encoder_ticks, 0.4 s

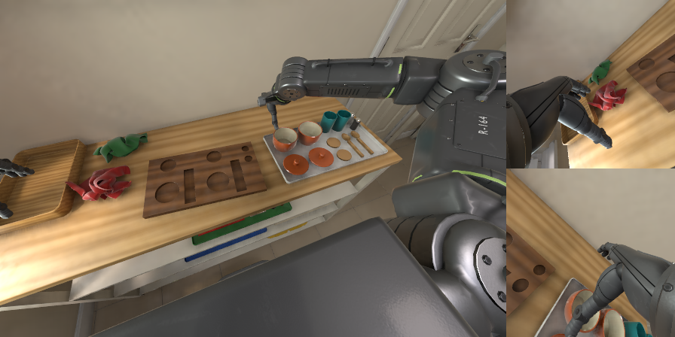R joints 106 58 -111 111 63 -59 62, 556 -238 1035, 0 0 -100, 100 0 0, 81, tips 13 -31 89, 18 110 90, 3 111 91, -11 111 87, -26 105 69. L joints -1 80 21 126 74 -81 33, 432 370 1110, 0 0 -100, -100 0 0, 81, tips 13 10 103, 18 -89 104, 3 -90 105, -11 -90 102, -24 -88 86. Torso joints 756. Base. Head -20 55. Camera 121 -24 1416, 54 -20 -82, -34 -94 0
3254,2706,790,3306,2763,1371,2757,81,13,-31,89,18,110,90,3,111,91,-11,111,87,-26,105,69,2040,2963,2291,3486,2889,1124,2422,81,13,10,103,18,-89,104,3,-90,105,-11,-90,102,-24,-88,86,756,0,0,2048,1820,2675

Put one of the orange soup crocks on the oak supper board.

3198,2807,751,3265,2731,1485,2661,81,13,-31,89,18,110,90,3,110,91,-11,111,87,-26,106,69,2039,2961,2290,3486,2886,1124,2422,81,13,10,103,18,-89,104,3,-90,105,-11,-90,102,-24,-88,86,758,0,0,2048,1822,2675
